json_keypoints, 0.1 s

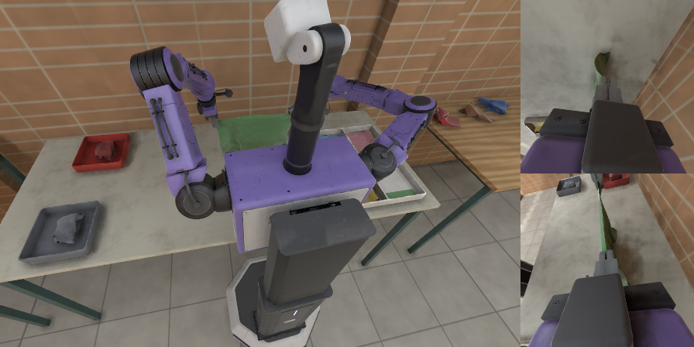R 534 -174 1048, 3 88 -47, 100 -4 0, 2. L 545 164 1020, 17 -14 -98, 98 -3 18, 6. Base. Camera -306 190 1667, 63 -17 -76, -23 -97 3
{"right": {"points": [530.2, -280.1, 1103.6, 523.3, -173.6, 1047.5, 545.2, -174.5, 1047.6]}, "left": {"points": [524.1, 180.4, 1136.7, 557.5, 163.2, 1022.0, 531.5, 164.1, 1017.4]}, "base": [0.0, 0.0, 0.000]}

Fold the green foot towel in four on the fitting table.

{"right": {"points": [495.3, -280.1, 1086.2, 488.7, -174.1, 1029.5, 508.7, -174.7, 1029.5]}, "left": {"points": [496.6, 183.5, 1121.6, 524.1, 165.9, 1005.3, 496.7, 166.9, 1002.0]}, "base": [0.2, 0.0, 0.000]}
